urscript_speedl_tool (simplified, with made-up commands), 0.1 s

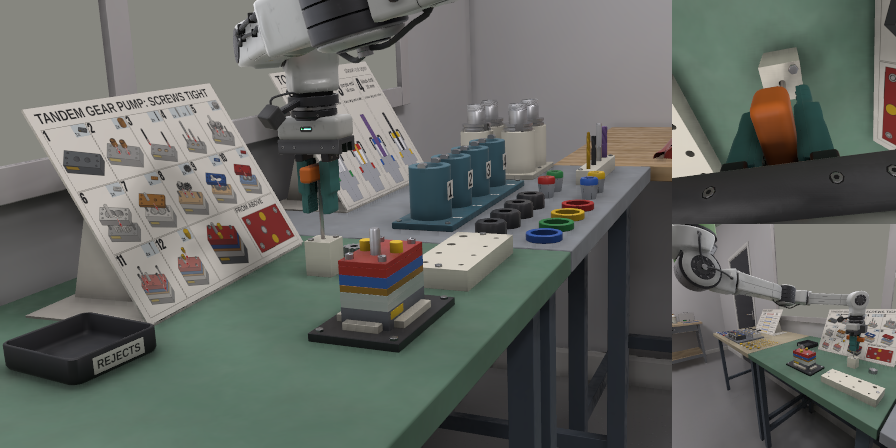R -36 229 1187, 0 100 0, -89 0 46, 22. Base. Camera 1169, -1 21 98, 100 6 0

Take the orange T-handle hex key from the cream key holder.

speedl(in_tool([0.018, -0.018, -0.210, 0.00, 0.00, 0.39]), a=5)
rq_move(255)
set_base([0.000, 0.000, 0.00])
